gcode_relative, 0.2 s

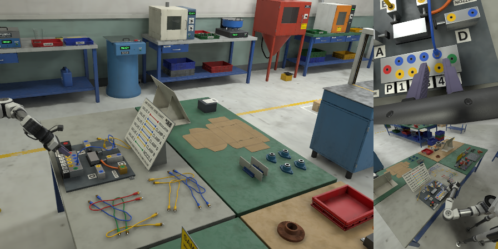R 728 -1 136, 61 11 -79, 17 -99 0, 24. Base. Camera 759 -1545 1003, 34 84 -43, 93 -35 5

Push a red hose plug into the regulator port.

G91 G1 X2.4 Y-13.4 Z6.3 A2.8 B0.2 C-3.5 S24.5
